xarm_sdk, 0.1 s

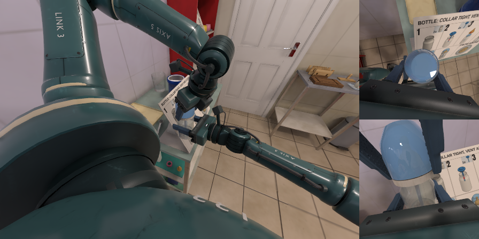R 309 324 218, -28 95 -12, 96 29 3, 63. L 313 297 281, 6 40 -91, 100 1 7, 68. Base. Head 50 42. Camera 83 64 538, 48 57 -67, 77 -64 0
right.set_servo_cartesian([309.0, 323.7, 217.9, 167.7, -83.2, 119.0])
right.set_gripper_position(491)
left.set_servo_cartesian([312.7, 297.4, 280.7, 175.8, -23.6, 92.1])
left.set_gripper_position(522)
base.move(0.0, 0.0, 0.0)
head.move(50.0, 42.1)

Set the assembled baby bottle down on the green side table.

right.set_servo_cartesian([308.9, 323.6, 218.8, 167.7, -83.2, 118.9])
right.set_gripper_position(416)
left.set_servo_cartesian([312.5, 297.5, 280.0, 175.8, -23.5, 92.0])
left.set_gripper_position(463)
base.move(0.0, 0.1, 0.0)
